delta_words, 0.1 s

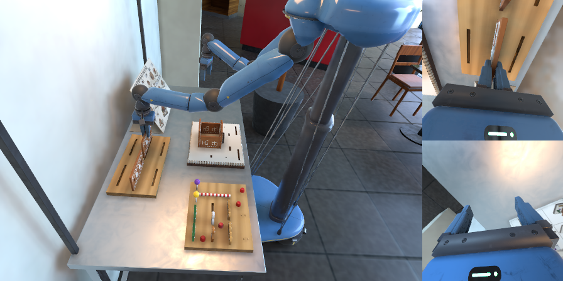R 13 687 1457, 0 100 0, -37 0 -93, 94. L -266 756 915, 0 100 0, -100 0 3, 11. Base. Camera 872, 4 65 76, 100 -7 0

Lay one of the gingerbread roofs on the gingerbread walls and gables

R right 0 L right 6 up 26 away 5 ccw 4 tipleft 2 close 11
